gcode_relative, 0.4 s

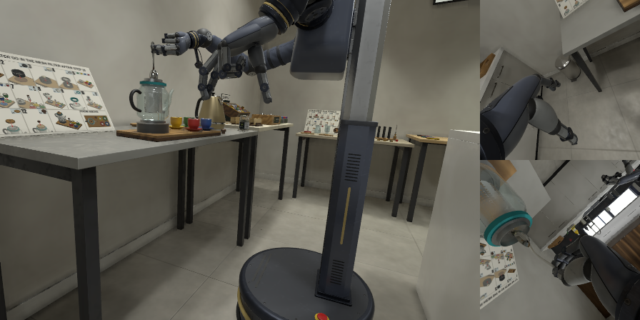R 604 177 1126, 81 58 -13, -58 72 -39, 0, tips 16 39 124, 24 52 126, 7 51 125, -10 43 56, -22 41 51. L 144 539 957, 1 0 -100, -97 -26 0, 96, tips 15 12 123, 24 -106 124, 7 -106 126, -10 -40 66, -21 -39 60. Base. Camera -37 1022 931, 32 -93 -19, -94 -33 7

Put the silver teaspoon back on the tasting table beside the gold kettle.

T1 G91 G1 X2.1 Y-3.2 Z0.9 A2.0 B1.0 C0.0 S0.0
